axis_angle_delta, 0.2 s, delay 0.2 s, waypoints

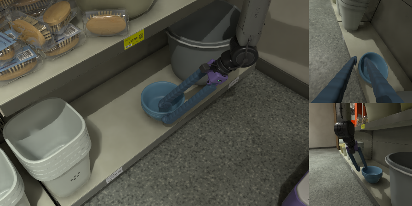R 821 217 249, 43 40 -81, 85 -48 21, 40. Camera 273 779 1200, 49 -44 -75, -68 -74 -1

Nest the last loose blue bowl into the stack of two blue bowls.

position: 0.0 -0.1 0.1; rotation: -0.27 -0.95 0.16 0.2
